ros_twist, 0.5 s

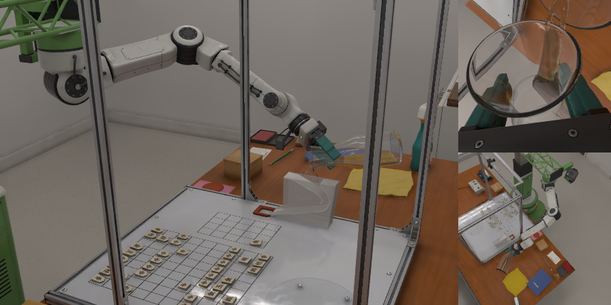R 616 -678 867, -24 -80 -56, 64 30 -71, 61. Camera -813 -1090 1497, 82 43 -38, 45 -89 -2

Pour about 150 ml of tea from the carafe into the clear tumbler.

twist: {linear: {x: 0.000, y: 0.000, z: 0.000}, angular: {x: 0.00, y: 0.00, z: 0.00}}
gripper: {position: 0.052}
